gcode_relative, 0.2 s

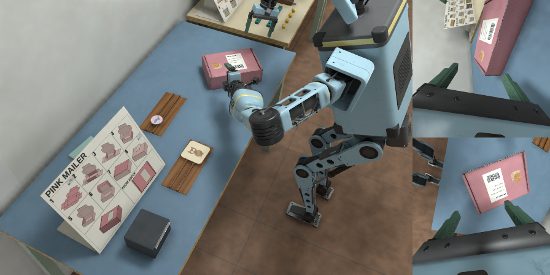R 492 -48 1015, 12 24 -96, 78 58 24, 100. L 500 215 941, 65 -67 -36, -25 25 -93, 100. Base. Camera -68 1337 2041, 33 -55 -77, -86 -52 0

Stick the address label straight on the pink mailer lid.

T1 G91 G1 X-4.3 Y-20.4 Z4.0 A2.1 B-0.7 C-0.8 S100.3
T2 G91 G1 X9.7 Y11.1 Z8.6
